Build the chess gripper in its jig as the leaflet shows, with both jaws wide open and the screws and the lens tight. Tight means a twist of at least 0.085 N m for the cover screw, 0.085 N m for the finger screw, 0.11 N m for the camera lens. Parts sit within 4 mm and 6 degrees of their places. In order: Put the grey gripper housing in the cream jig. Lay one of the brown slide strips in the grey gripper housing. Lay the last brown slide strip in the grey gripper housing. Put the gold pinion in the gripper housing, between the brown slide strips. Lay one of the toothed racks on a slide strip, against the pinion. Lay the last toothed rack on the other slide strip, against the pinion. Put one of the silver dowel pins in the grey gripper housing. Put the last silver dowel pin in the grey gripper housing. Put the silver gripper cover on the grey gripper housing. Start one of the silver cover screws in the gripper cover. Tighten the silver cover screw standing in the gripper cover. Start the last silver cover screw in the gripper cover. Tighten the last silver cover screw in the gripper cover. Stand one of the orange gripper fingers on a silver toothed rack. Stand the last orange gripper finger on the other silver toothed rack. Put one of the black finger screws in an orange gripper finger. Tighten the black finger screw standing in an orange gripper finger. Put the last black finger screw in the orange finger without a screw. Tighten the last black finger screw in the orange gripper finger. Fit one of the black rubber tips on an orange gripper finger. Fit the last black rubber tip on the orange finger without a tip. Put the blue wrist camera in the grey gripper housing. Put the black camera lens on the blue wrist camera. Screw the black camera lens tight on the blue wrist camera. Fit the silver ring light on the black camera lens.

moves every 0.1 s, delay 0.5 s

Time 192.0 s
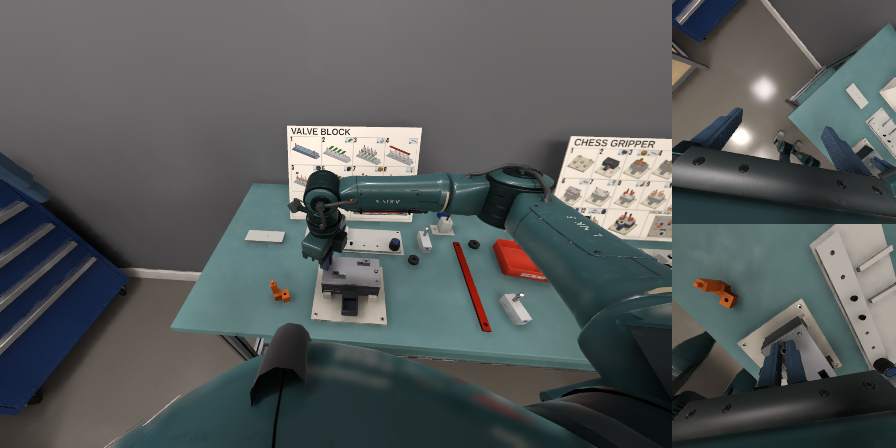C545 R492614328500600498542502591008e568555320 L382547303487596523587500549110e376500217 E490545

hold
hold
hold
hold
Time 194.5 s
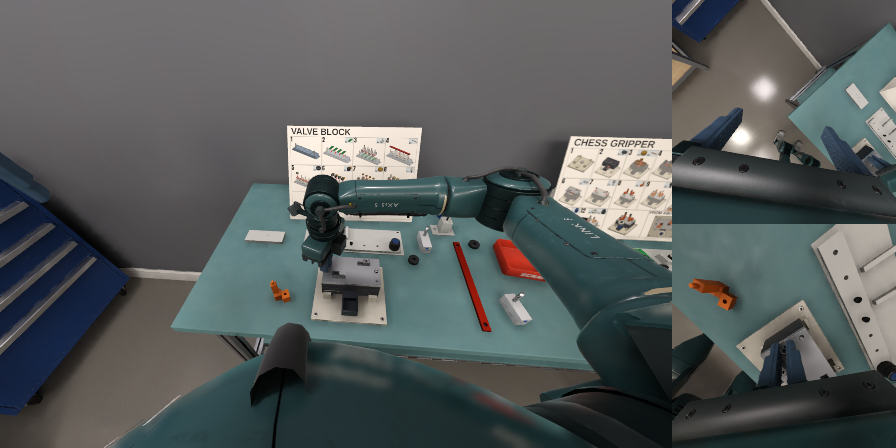C545 R491616328500600498542502591008e568556320 L382547303487596523587500549110e376500217 E490545

R500502499500559500500
R500502499500561500500
R500502499500560500500
R500502499500560501500
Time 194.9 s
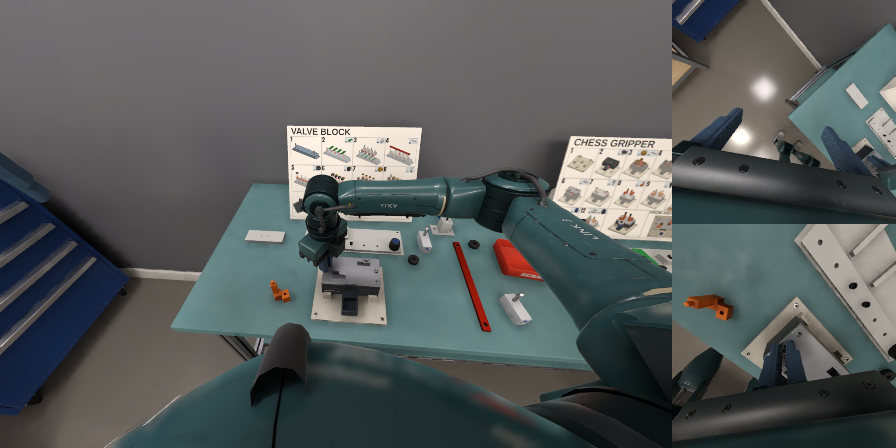C545 R491616329500600498564501577008e568556320 L382547303487596523587500549110e376500217 E490545

R500502499500560501500
R500502499500560500500
R499502499500560500500e499514495
R499501499500560500500
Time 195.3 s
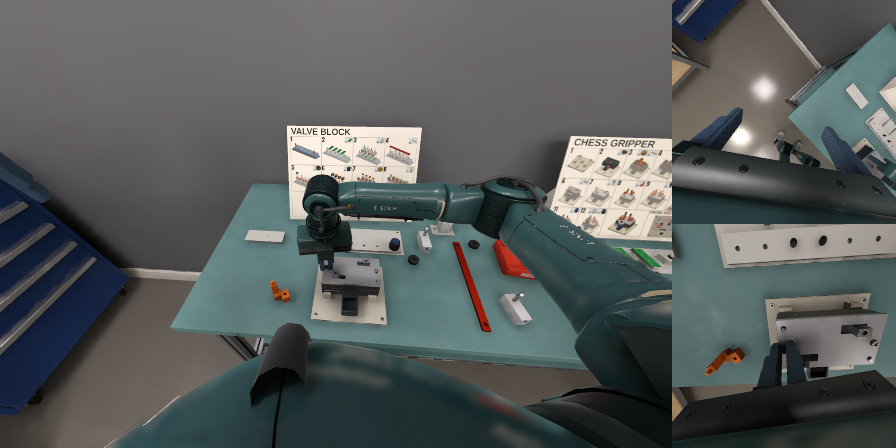C545 R492616330499600499600501501008e568559319 L382547303487596523587500549110e376500217 E490545

R499501499500560501500
R499502499500561501500
R499501500500561500500
R499501500500561500500
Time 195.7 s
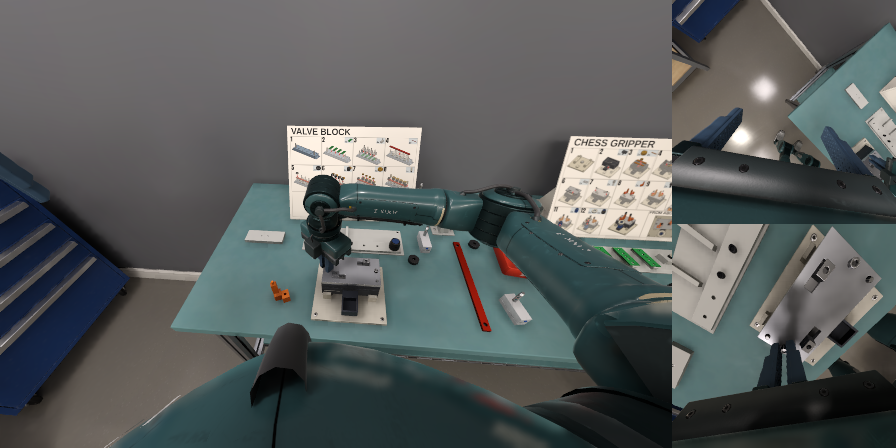C545 R494616330499600501572501431008e568563318 L382547303487596523587500549110e376500217 E490545

R499502500500560500500
R499502500500560500500e498508497
R499502500500561500500
R499502500501561500500e499503499
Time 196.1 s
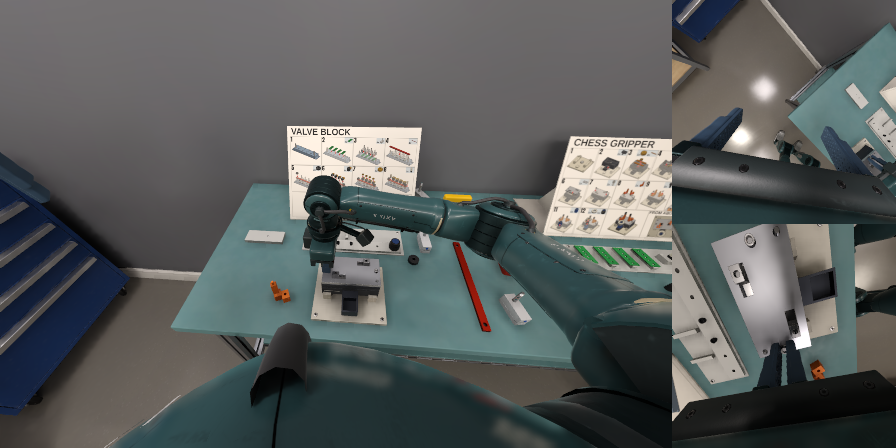C545 R496616328500600502480502402008e567568316 L382547303487596523587500549110e376500217 E490545

R499502501501561500500e500500500
R499502501500561500500e501499500
R499502501500561500500e500501499
R500502501500558500500
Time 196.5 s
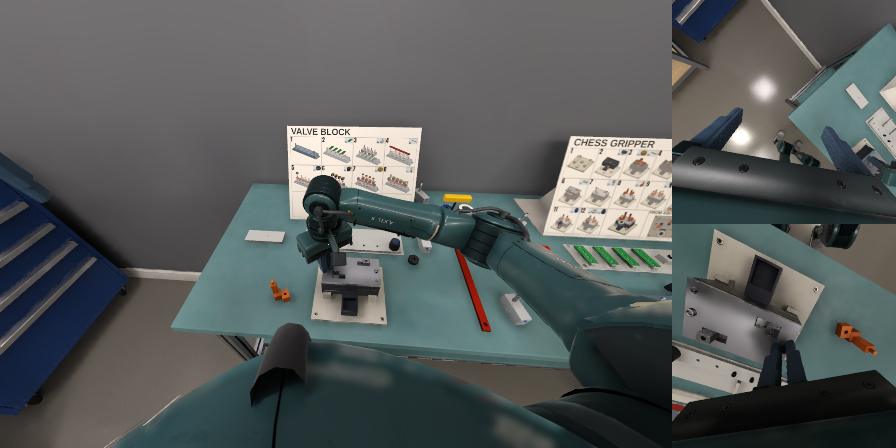C545 R495616327501600501411502454008e566573314 L382547303487596523587500549110e376500217 E490545

R500502501500548500500
R500502500500535500500
R500502500500520500500
hold
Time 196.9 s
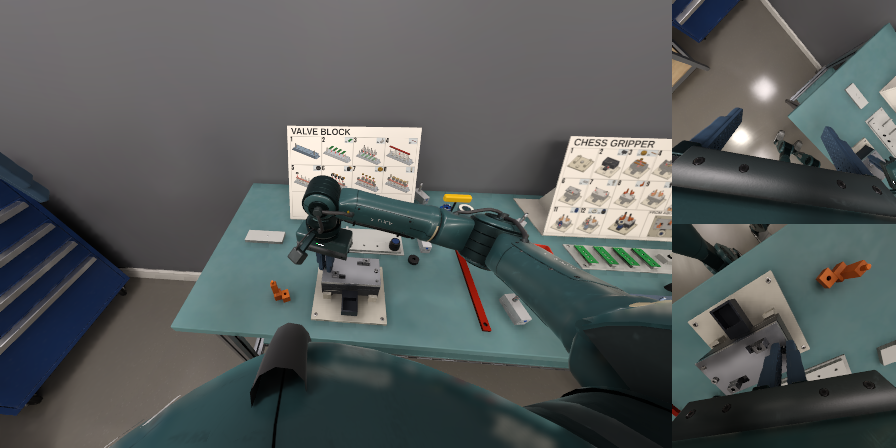C545 R493616326502600500409502541008e566573314 L382547303487596523587500549110e376500217 E490545

hold
hold
R500502500500488500514
R500501500500473500507
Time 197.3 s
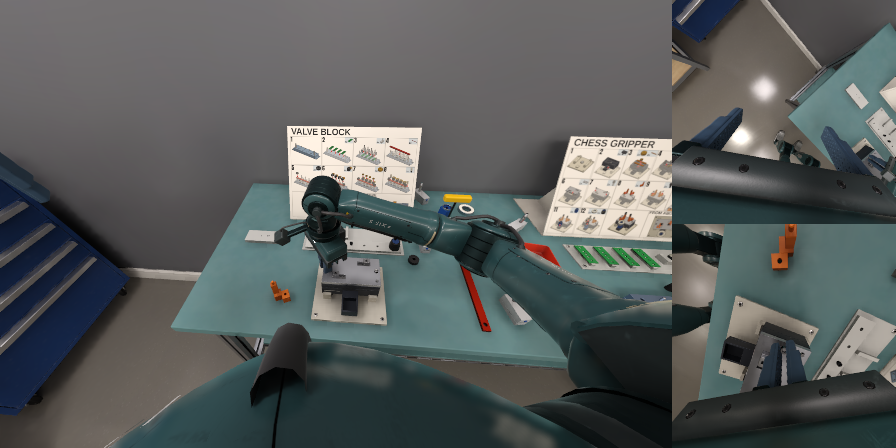C545 R492616326502600499450501586008e565576312 L382547303487596523587500549110e376500217 E490545

R500500500500458500500
R501499499500447500500
R501499499500441500500
R501499500500441500500
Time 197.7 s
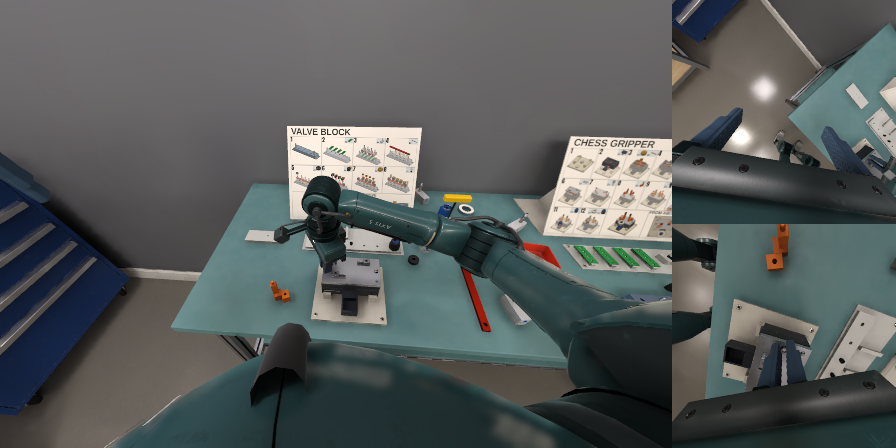C545 R492616326501600499450501587008e565576312 L382547303487596523587500549110e376500217 E490545

R500500501500440500500
R500500500500440500500
R500500500500441500500
R500500500500440500500
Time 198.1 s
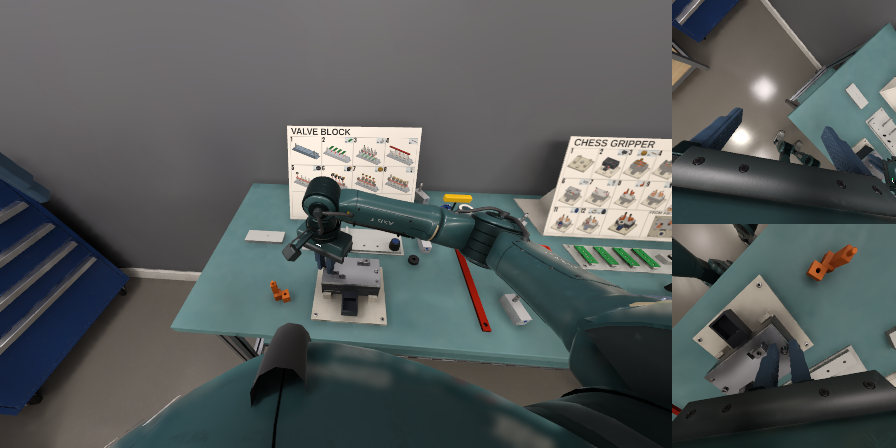C545 R493616326502600500412502547015e566573314 L382547303487596523587500549110e376500217 E490545

R500500501500440500500
R500500501500440500500
R500500501500441500500
R500500501500441500500
